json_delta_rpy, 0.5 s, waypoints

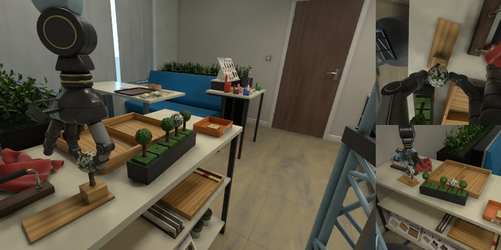R 494 -138 118, 0 0 -100, 97 -25 0, 46, tips 0 -36 176, 30 113 166, 0 33 178, -30 112 168. Camera 175 214 364, 19 -92 -34, -97 -22 4

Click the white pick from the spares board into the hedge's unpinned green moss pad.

{"arm": {"position": {"x": -3.7, "y": -4.8, "z": 64.3}, "grip": 0.21, "thumb": {"thumb_x": 0.0, "thumb_y": 11.7, "thumb_z": -2.1}, "index": {"index_x": 0.0, "index_y": -14.5, "index_z": 8.2}, "middle": {"middle_x": 0.0, "middle_y": -17.9, "middle_z": -4.1}, "ring": {"ring_x": 0.0, "ring_y": -8.7, "ring_z": 4.8}}}
